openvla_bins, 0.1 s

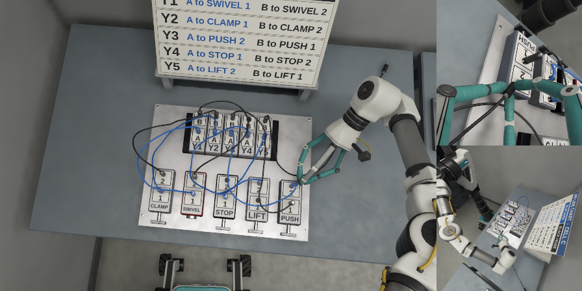R 230 93 1041, -48 72 50, -88 -39 -28, 10, tips 0 -10 198, 12 7 199, -9 5 199. Base. Camera 1083, -1 -24 -97

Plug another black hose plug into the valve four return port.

128 127 127 128 128 128 0 128 128 128 127 127 128 129 127 127 128 128 128
